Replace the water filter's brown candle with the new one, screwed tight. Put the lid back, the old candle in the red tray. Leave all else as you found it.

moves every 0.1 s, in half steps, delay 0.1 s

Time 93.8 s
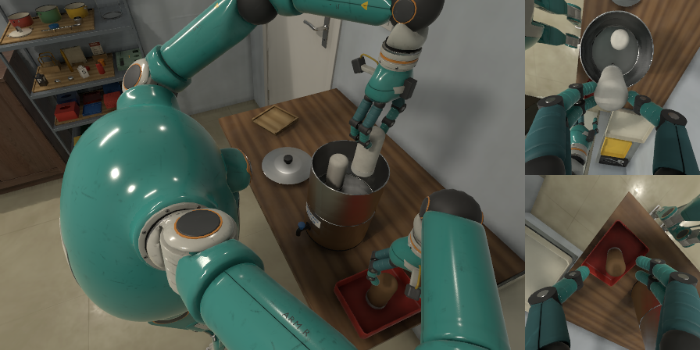C547 R567643310500600500409500541066t500458645i512541647m488541647e532575245 L557594366500600500583500556039t500528645i512471646m488472646e500546414

L501512503
L501516503500498500500
L502522501
L500526500
L500530500
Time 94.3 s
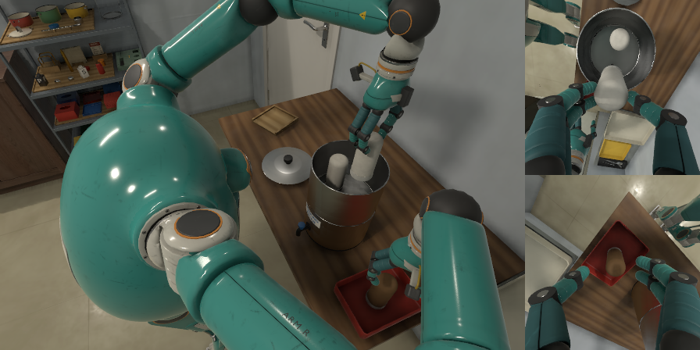C547 R567643310500600500409500541066t500458645i512541647m488541647e532575245 L557599366500600500583500556039t500528645i512471646m488472646e501547416

L499532502e501504509
L500538500e505506504
L500538500
L501538503
L503536503
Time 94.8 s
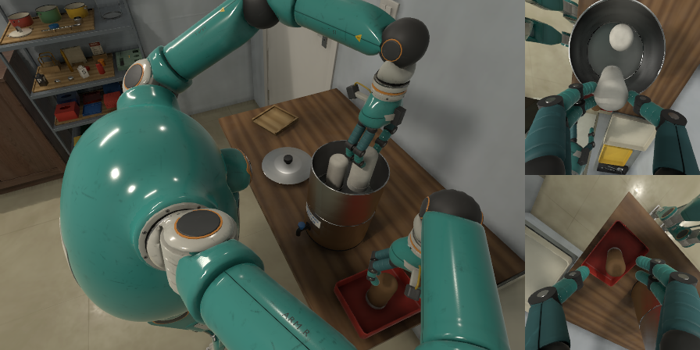C547 R567643310500600500409500541066t500458645i512541647m488541647e532575245 L557609366500600500583500556039t500528645i512471646m488472646e502549417

L503536503
L499538502
L500536500
L500534500
L500530500
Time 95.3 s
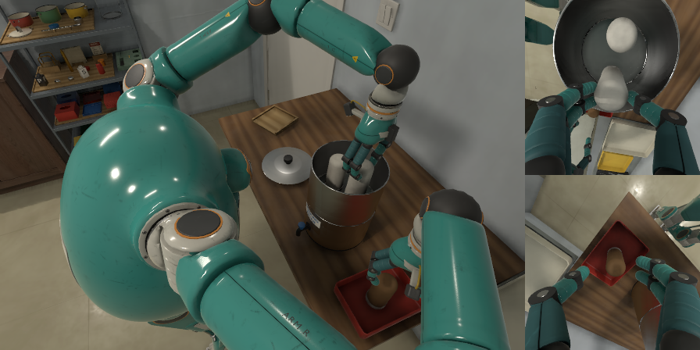C547 R567643310500600500409500541066t500458645i512541647m488541647e532575245 L558620367500600500583500556039t500528645i512471646m488472646e505554419

L497528501
L497522501
L497518501
L500514500
L500510500
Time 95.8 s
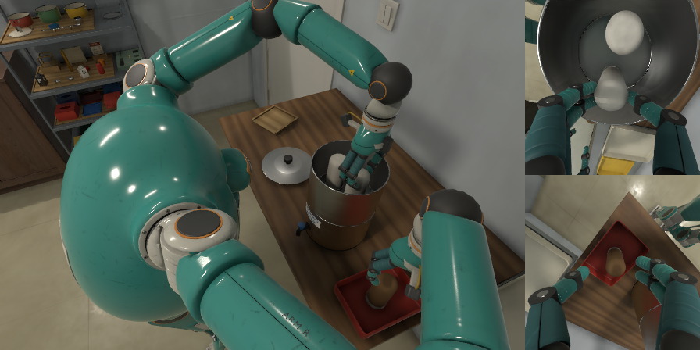C547 R567643310500600500409500541066t500458645i512541647m488541647e532575245 L557626367500600500583500556039t500528645i512471646m488472646e506556420

hold
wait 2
L501498498
L501500496
L499502496
L499502497
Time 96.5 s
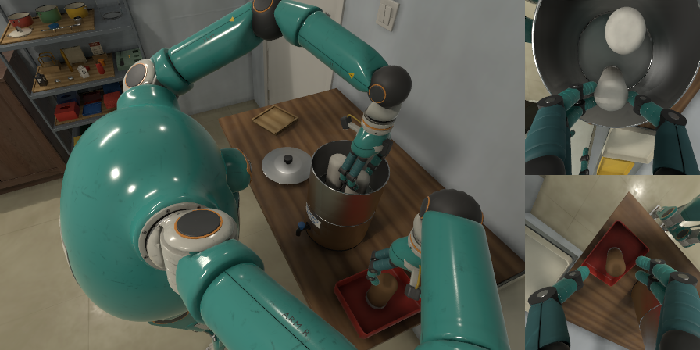C547 R567643310500600500409500541066t500458645i512541647m488541647e532575245 L558627367500600500583500556039t500528645i512471646m488472646e506557420

hold
L500500500
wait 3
L500500500
L500502500
L500504500
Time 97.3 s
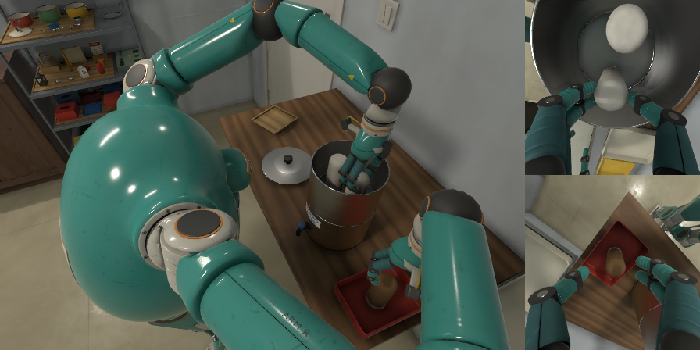C547 R567643310500600500409500541066t500458645i512541647m488541647e532575245 L557628366500600500583500556039t500528645i512471646m488472646e506557420

L500504500
L501504498
L501504498
L500504500
hold
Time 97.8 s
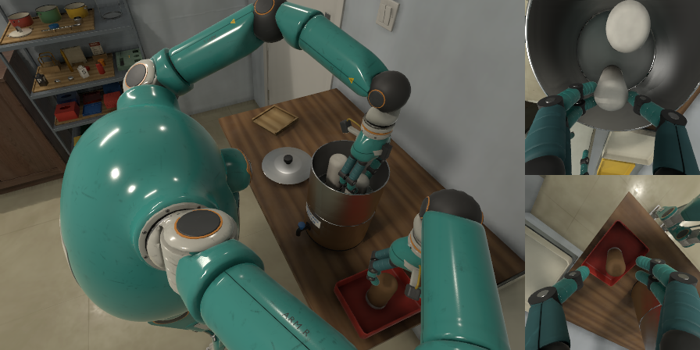C547 R567643310500600500409500541066t500458645i512541647m488541647e532575245 L558629366500600500583500556039t500528645i512471646m488472646e507558420

L500502500
hold
hold
L498504499
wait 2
L500504500500512500500
L500504500500524500500
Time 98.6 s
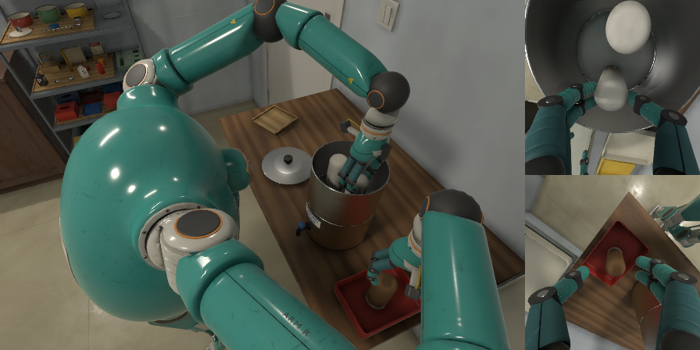C547 R567643310500600500409500541066t500458645i512541647m488541647e532575245 L557629366500600500585500553039t500528645i512471646m488472646e507558420

L498504499500538500500
L498504499502550501500
L497504501502564501500
L497504501500574500500
L499504502500578500500
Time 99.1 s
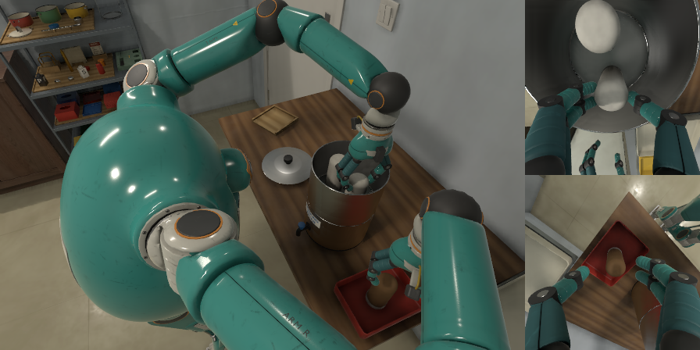C547 R567643310500600500409500541066t500458645i512541647m488541647e532575245 L557629366500600500600500505039t500528645i512471646m488472646e508561422

L499504502500580500500
L499504502501580498500
L499504502501580498500
L499504502500580500500e503510503
L501504503500578500500
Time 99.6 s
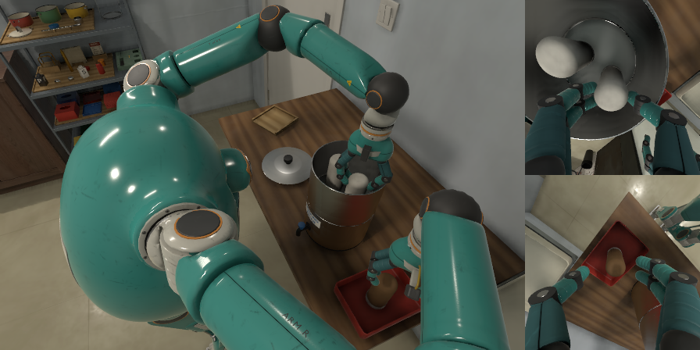C547 R567643310500600500409500541066t500458645i512541647m488541647e532575245 L557629366500600500581500442039t500528645i512471646m488472646e509564423

L501504503500570500500
L501502503500558500500
L502504501500542500500
L502504501501530498500
L504502501501516498500
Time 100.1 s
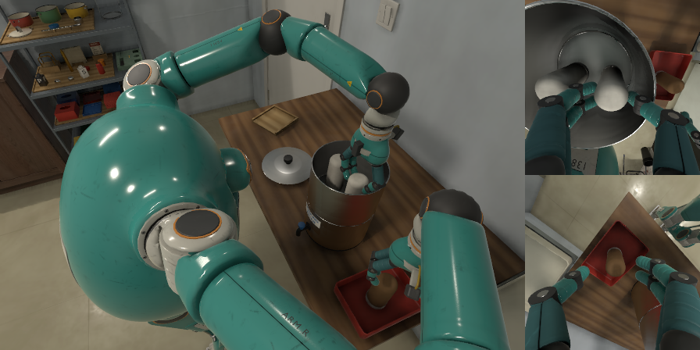C547 R567643310500600500409500541066t500458645i512541647m488541647e532575245 L557629366500600500540500408039t500528645i512471646m488472646e510567424

L504504501500506500500
hold
hold
L503504503500510500500
L503504503500524500500
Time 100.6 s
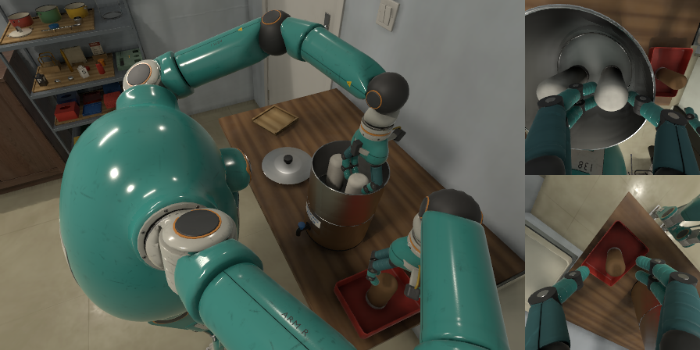C547 R567643310500600500409500541066t500458645i512541647m488541647e532575245 L557629366500600500535500406039t500528645i512471646m488472646e510567424

L503504503501536498500
L504504501501548498500
L504504501500562500500
L506504502500572500500
L503504503500576500500
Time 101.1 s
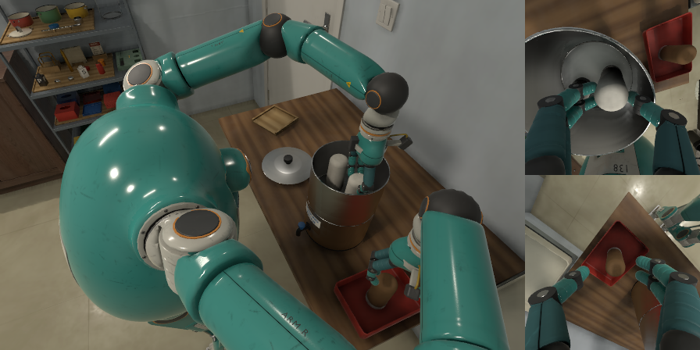C547 R567643310500600500409500541066t500458645i512541647m488541647e532575245 L557630366500600500484500401039t500528645i512471646m488472646e510569425

L503504503500576500500
L504504501500576500500
L504504501500576500500
L504504501500578500500
L504504499500576500500
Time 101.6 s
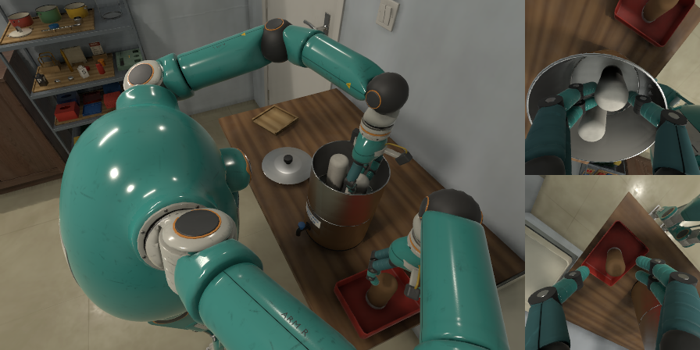C547 R567643310500600500409500541066t500458645i512541647m488541647e532575245 L557630366500600500428500431039t500528645i512472646m488472646e511572425

L504504499500566500500
L503506499500554500500
L503506499500542500500
L503504499500530500500
L503504499500516500500
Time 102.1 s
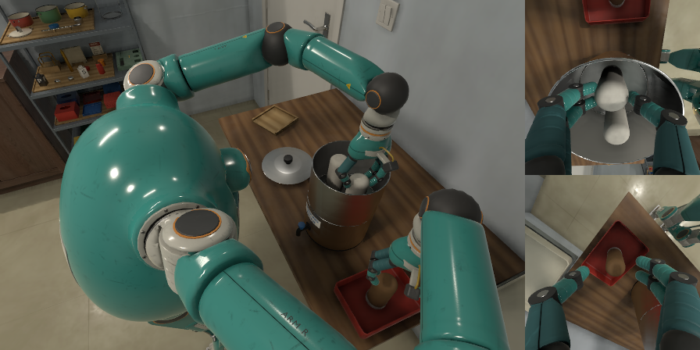C547 R567643310500600500409500541066t500458645i512541647m488541647e532575245 L557630367500600500403500476039t500528645i512472646m488472646e512574425

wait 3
L502502501
L502500501
L502498501
hold
L502496501
hold
hold
L502498501t500482495i500515497m500514497
Lt500499500i500501500m500501500
Lt500501500i500499500m500499500
Lt500502500i500497500m500497500
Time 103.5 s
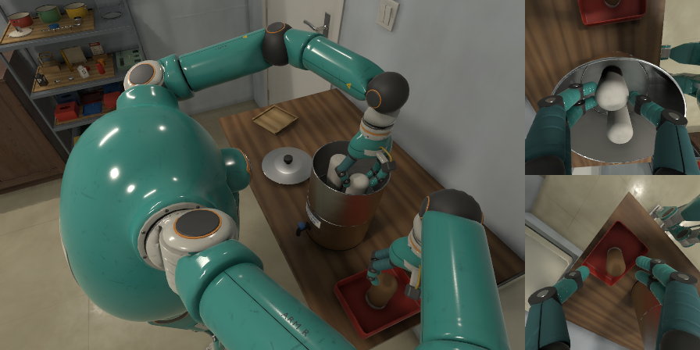C547 R567643310500600500409500541066t500458645i512541647m488541647e532575245 L557629367500600500402500480043t500531646i512470647m488471647e512574426

hold
Li500499500m500499500
L500500500500494500500t500501500i500499500m500498500
L500498500500482500500i500499500e498490499
L500496500500464500500t500501499
L499494497500450500500
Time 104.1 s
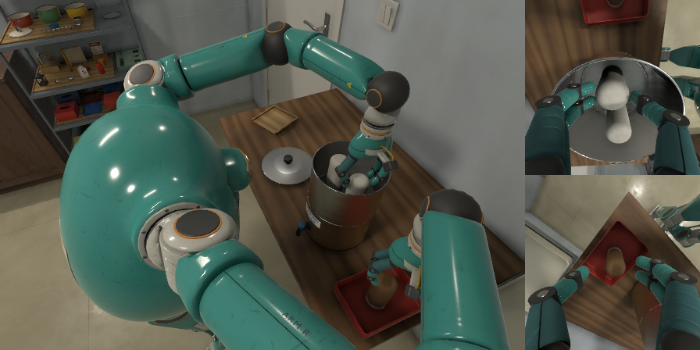C547 R567643310500600500409500541066t500458645i512541647m488541647e532575245 L557629367500600500403500474047t500533645i512468647m488469647e511573425

L500496500500434500500
L500498500500418500500t500501501i500499500m500499500
L500498500498410499500t500501501
L500498500498408499500
L500500500500408500500
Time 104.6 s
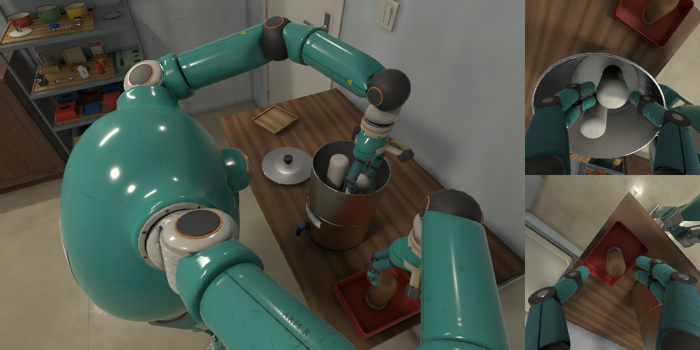C547 R567643310500600500409500541066t500458645i512541647m488541647e532575245 L557628366500600500448500415049t500534645i512467647m488468647e511570425

L500500500500408500500
L500500500500408500500e496480494
L500500500500406500500
L500500500500406500500
L500498500500408500500
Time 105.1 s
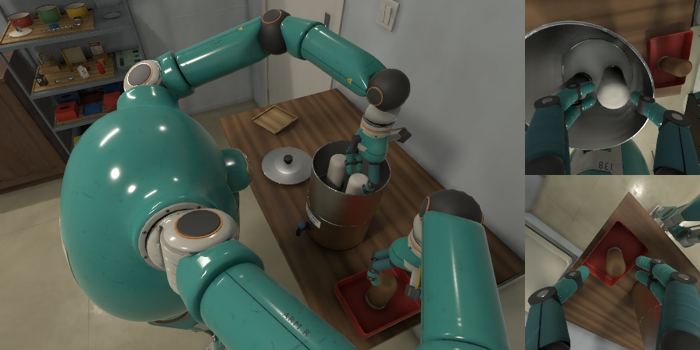C547 R567643310500600500409500541066t500458645i512541647m488541647e532575245 L557628366500600500533500406050t500534646i512467647m488467647e509565424

L500500500500408500500
L500500500500408500500
L500502500500406500500
L500500500500406500500
L501502498500408500500
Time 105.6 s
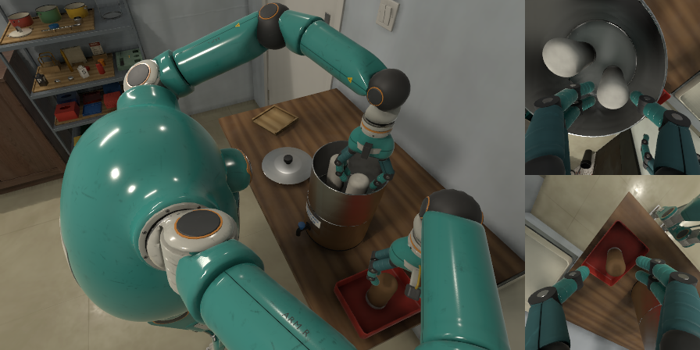C547 R567643310500600500409500541066t500458645i512541647m488541647e532575245 L557628367500600500590500457050t500534646i512467647m488467647e508562423

L501504498500408500500e493482489
L500504500500414500500
L500504500500426500500
L500504500500442500500
L499504502500458500500
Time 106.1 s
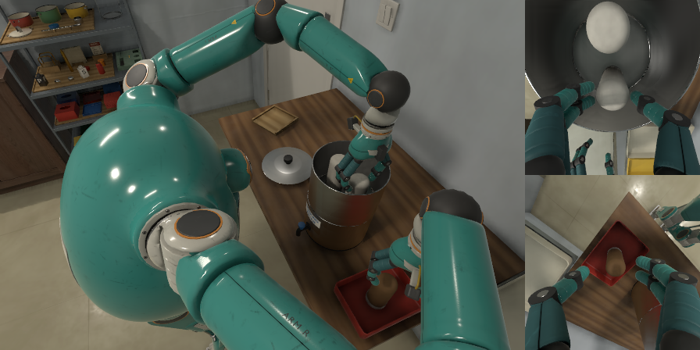C547 R567643310500600500409500541066t500458645i512541647m488541647e532575245 L557629366500600500593500537050t500534646i512467647m488467647e507558420

L499502502500474500500
hold
L500500500
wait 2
Lt500495500i500505500m500505500
hold
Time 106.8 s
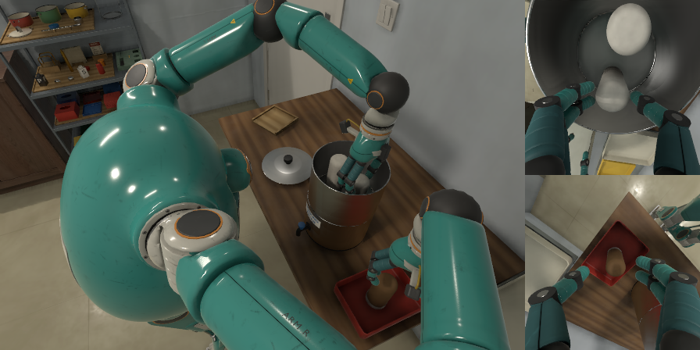C547 R567643310500600500409500541066t500458645i512541647m488541647e532575245 L557629367500600500583500556049t500534646i512467647m488467647e507557420

Lt500495500i500505500m500505500
Lt500501500i500505500m500501500
Lt500499500i500501500
Lt500486496i500510497m500510497
Lt500472490i500518494m500520494
Lt500464485i500526491m500526491
hold
Lm500526491
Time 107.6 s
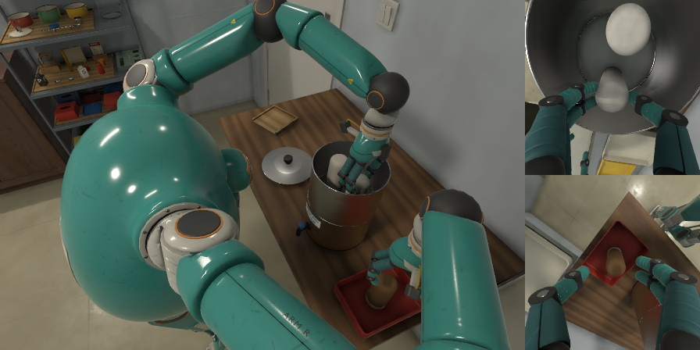C547 R567643310500600500409500541066t500458645i512541647m488541647e532575245 L557630367500600500583500556039t500529645i512473646m488472646e507558420

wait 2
L498498499500512500500
L498498499500526500500
L500500500500540500500
L500500500500552500500
L500500500500566500500
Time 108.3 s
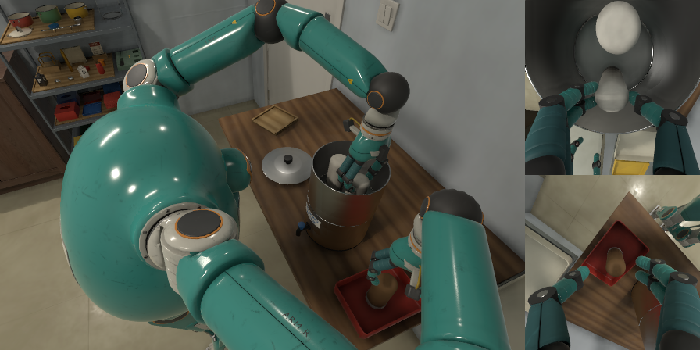C547 R567643310500600500409500541066t500458645i512541647m488541647e532575245 L557630367500600500594500535039t500529645i512473646m488472646e507559421

L500500500500578500500
L500500500500584500500
L500500500500584500500e502510505
L500500500500584500500
L498500499500584500500
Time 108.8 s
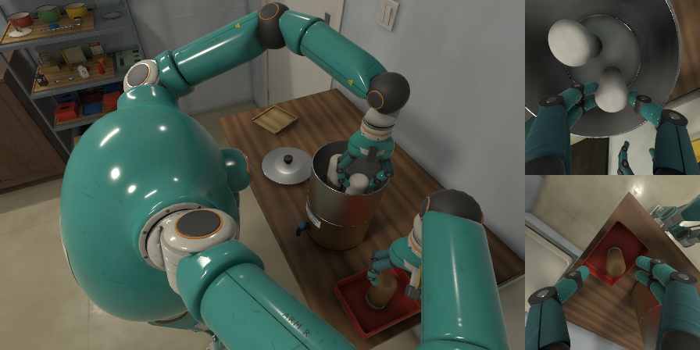C547 R567643310500600500409500541066t500458645i512541647m488541647e532575245 L558630367500600500595500469039t500529645i512473646m488472646e509563422

L498500499500584500500
L497500501500584500500
L497498501500586500500
L497498501500586500500
L497498501500584500500
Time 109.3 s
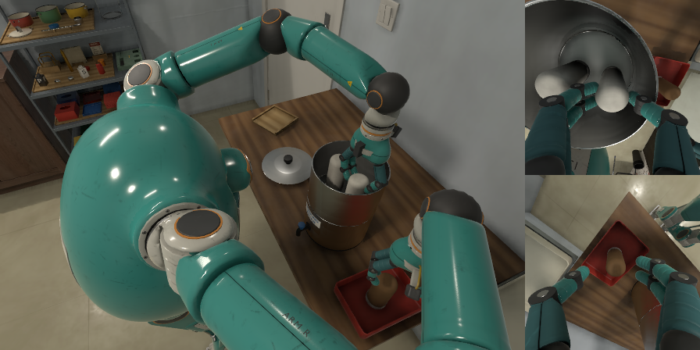C547 R567643310500600500409500541066t500458645i512541647m488541647e532575245 L557630366500600500536500407039t500529645i512473646m488473646e510567424

L497498501500584500500
L498498499500584500500
L500498500500584500500
R500500500 L500500500500586500500
L500500500500586500500
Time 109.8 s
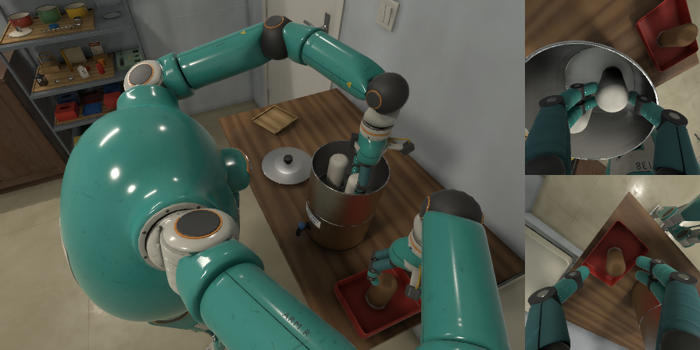C547 R567643310500600500409500541066t500458645i512541647m488541647e532575245 L557630366500600500458500409039t500529645i512473646m488472646e511571425

L500498500500584500500e502504501
L500498500500582500500
L502498501500572500500
L502498501500560500500
L502498501500546500500
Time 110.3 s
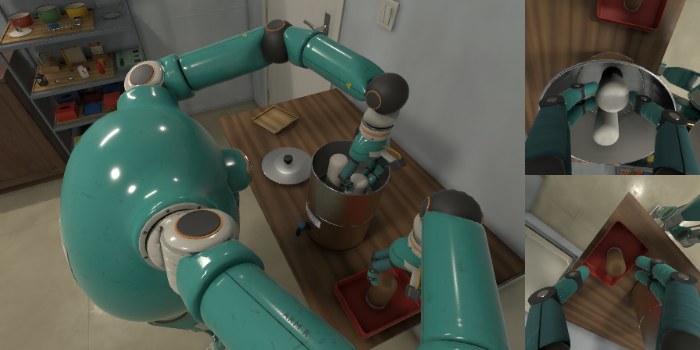C547 R567643310500600500409500541066t500458645i512541647m488541647e532575245 L557630366500600500410500456039t500529645i512473646m488473646e511573425

L500498500500532500500
L502498501500516500500
hold
hold
Lt500474490i500520494m500520494
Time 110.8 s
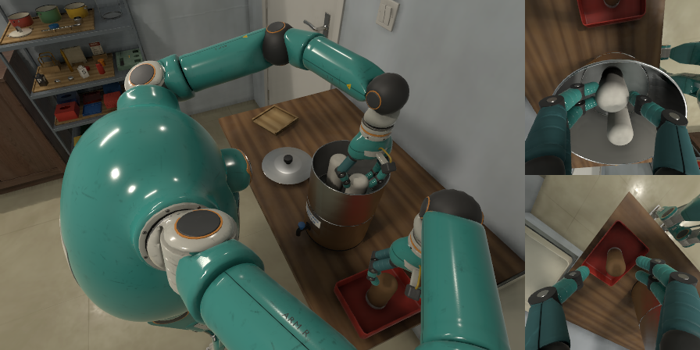C547 R567643310500600500409500541066t500458645i512541647m488541647e532575245 L557630366500600500402500481043t500532645i512472647m488471646e512574425

Lt500491498i500507499m500507499
Lt500501500i500499500m500499500
L500498500t500502500i500498500m500498500
Li500498500m500498500
hold
L500500500500498500500t500501500i500498500m500498500
L500498500500488500500t500502500
L500494500500474500500
L500494500500456500500t500501500i500498500m500499500
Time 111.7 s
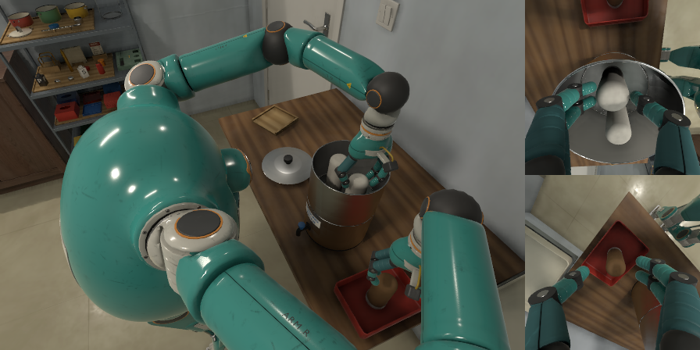C547 R567643310500600500409500541066t500458645i512541647m488541647e532575245 L557629366500600500404500471048t500534645i512469647m488469646e512573425

L500496500500442500500i500498500m500499500
L500498500500426500500m500499500
L502498501500414500500m500499500
L502498501500408500500i500499500
L500498500500408500500e494480498
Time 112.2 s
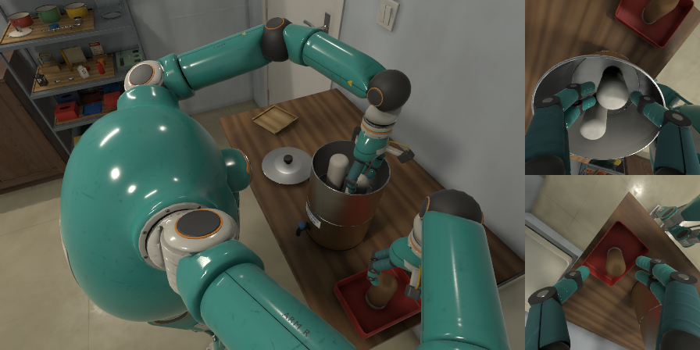C547 R567643310500600500409500541066t500458645i512541647m488541647e532575245 L557628366500600500440500420049t500534645i512468647m488468646e511571425

L499498502500408500500
L497498501500406500500
L500500500500406500500
L501500498500408500500
L501500498500408500500
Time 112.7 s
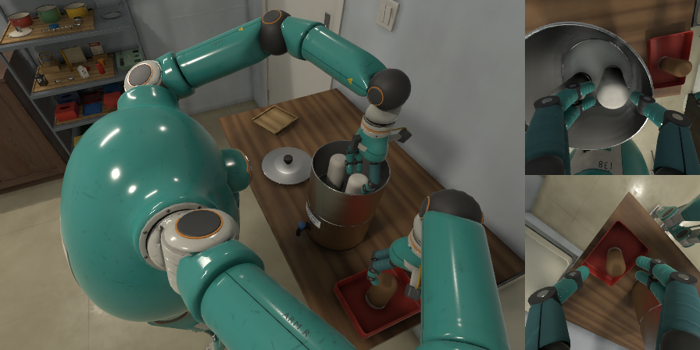C547 R567643310500600500409500541066t500458645i512541647m488541647e532575245 L557628366500600500532500405049t500534645i512467646m488468646e510566424

L500500500500408500500
L499500502500406500500
L500500500500406500500
L500502500500408500500e493478491
L498502499500408500500
